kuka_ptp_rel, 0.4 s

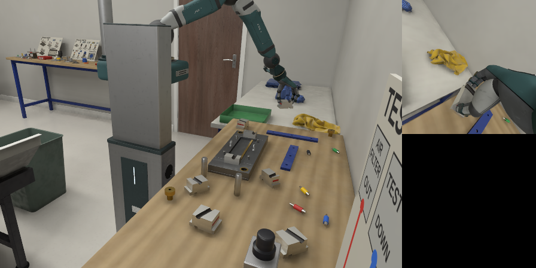R joints 52 53 93 -3 10, 474 -490 146, 9 5 -99, 51 -86 0, 50, tips 15 16 124, 21 80 125, 5 81 125. Torso joints 850. Base. Camera -983 -659 490, 85 37 -36, 41 -91 4

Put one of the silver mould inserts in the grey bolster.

PTP_REL {A1 1.03, A2 -1.81, A3 4.15, A4 -2.32, A5 -0.01}
GRIP(34.9)
SET_base({forward -0.4, left 0.0, turn_left 0.00})
